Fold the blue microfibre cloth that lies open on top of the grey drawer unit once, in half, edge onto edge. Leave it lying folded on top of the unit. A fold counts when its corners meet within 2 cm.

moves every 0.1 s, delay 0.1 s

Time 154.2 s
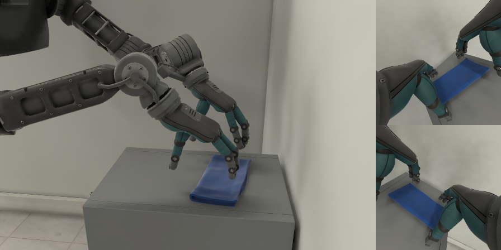C519 R501571398506599510599496484096t515488623i521605624m504606625r488607622e385543388 L509570429499599489410503543096t515512623i521394624m504394625r488393621e448539526

R477460500 L482461513
R470470502 L474469516
R469481503 L473479517
R479491503 L481489512
hold
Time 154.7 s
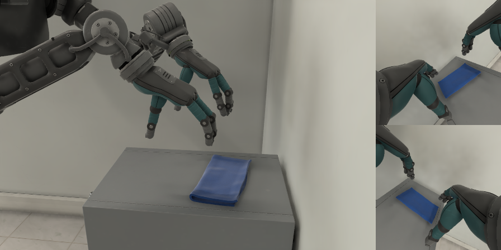C519 R488555398506599510599496484096t515488623i521605624m504606625r488607622e379541382 L499554435499599489410504542096t515512623i521394624m504394625r488393621e450538532

L500500500
hold
R500500500
hold
hold
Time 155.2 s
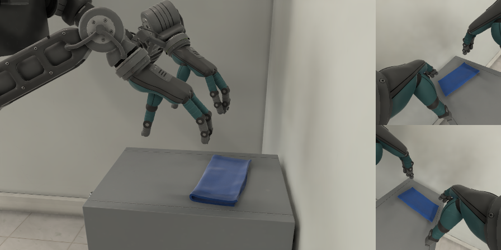C519 R488555398505599510599496484096t515488623i521605624m504606625r488607622e378542381 L498554436499599489410503543096t515512623i521394624m504394625r488393621e450539533

hold
hold
hold
hold
hold
